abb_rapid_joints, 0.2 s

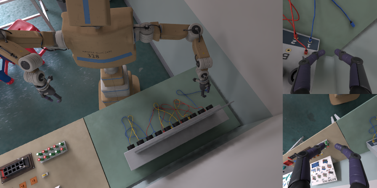R joints -28 141 49 122 -67 28 90, 361 -304 1167, 20 -4 -98, 26 97 1, 25, tips 0 -21 146, 0 21 147. L joints 88 90 -102 87 -53 -19 40, 346 700 961, 34 36 -87, -74 68 0, 25, tips 0 21 146, 0 -21 146. Torso joints 575. Base. Camera 731 167 2144, -34 4 -94, 11 99 1
T_ROB_R: MoveAbsJ [-28.1,141.5,49.1,122.4,-67.3,27.8,89.9], vmax, fine, tool0;
T_ROB_R: g_MoveTo 24.9;
T_ROB_R: Set_thumb [0.0,-20.7,145.8];
T_ROB_R: Set_index [0.0,20.8,146.8];
T_ROB_L: MoveAbsJ [88.3,90.4,-102.3,87.1,-53.1,-19.5,40.5], vmax, fine, tool0;
T_ROB_L: g_MoveTo 24.9;
T_ROB_L: Set_thumb [0.0,21.0,146.1];
T_ROB_L: Set_index [0.0,-20.5,146.3];
Set_torso [574.6];
Set_base [0.0,0.0,0.0];

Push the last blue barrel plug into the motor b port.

T_ROB_R: g_MoveTo 24.5;
T_ROB_R: Set_thumb [0.0,-20.3,146.1];
T_ROB_R: Set_index [0.0,20.9,146.7];
T_ROB_L: MoveAbsJ [86.9,89.6,-102.7,85.0,-54.4,-21.6,48.6], vmax, fine, tool0;
T_ROB_L: g_MoveTo 24.5;
T_ROB_L: Set_thumb [0.0,21.4,146.2];
T_ROB_L: Set_index [0.0,-20.2,146.2];
